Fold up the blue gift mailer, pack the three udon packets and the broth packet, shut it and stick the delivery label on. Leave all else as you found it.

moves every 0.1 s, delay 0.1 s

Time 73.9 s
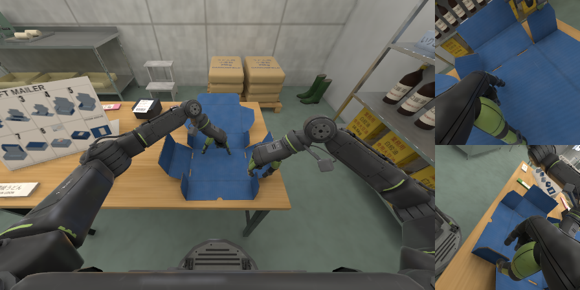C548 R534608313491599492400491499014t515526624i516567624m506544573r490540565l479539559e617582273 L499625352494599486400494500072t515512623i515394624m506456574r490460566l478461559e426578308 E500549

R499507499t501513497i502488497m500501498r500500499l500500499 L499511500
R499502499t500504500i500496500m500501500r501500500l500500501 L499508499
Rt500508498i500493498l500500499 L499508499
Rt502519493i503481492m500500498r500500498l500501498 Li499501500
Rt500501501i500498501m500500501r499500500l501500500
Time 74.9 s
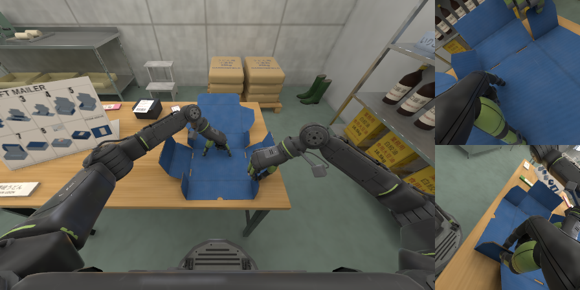C548 R534613314491599493400491499000t516541622i518553623m506544572r490540564l479539558e617584272 L499628353497599486400497500072t515512623i516394623m506456574r490460566l478461559e427580308 E500549

Ri507467478m500500497r500500497l501501498
Rm500500497l501501498 Li497502500
Rt506535479m500500497r500501497l501501498
Rm500500497l500500498
Li497503500
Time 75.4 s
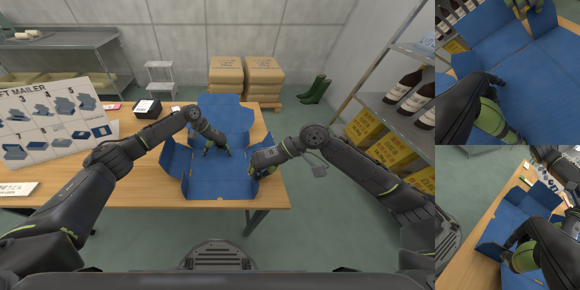C548 R534613314491599493400491499000t515541622i517552623m506544568r490540560l479540554e617584272 L499628353497599486400497500072t515512623i516394623m506456574r490460566l478461559e427580308 E500549

R500500500m500500497r500501498l500500498
hold
L498507499i498505501
R500500501m500501498r500501498l500501499 Li498507502
Li498509503
Li498511503
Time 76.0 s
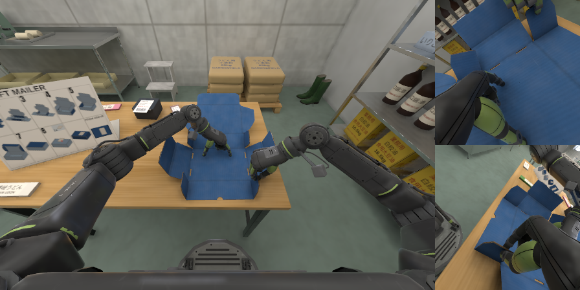C548 R534613314491599493400491499000t516541622i517552623m506544564r490542557l478541552e617584272 L499628353497599486400497500072t515512623i515394623m506456574r490460566l478461559e427580308 E500549

R500500500 Li499513503
Li499514503
hold
hold
hold
R498499504 L496509499
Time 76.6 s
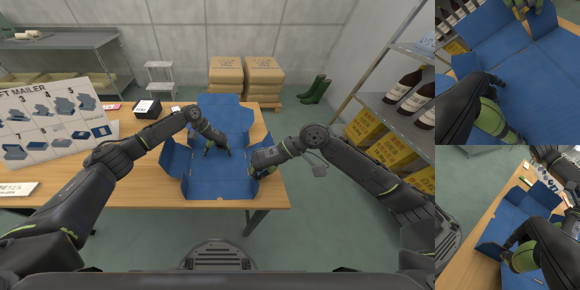C548 R534613314491599493400491499000t516541622i517552623m506545563r490542556l478541551e617584272 L500628353498599487400498500071t515512623i515396624m506456574r490460566l478461559e426580308 E500549

R497498508 L496510499
R497497512e495498510
R496497515499500500500 Li500512503
R495497517
R495499519
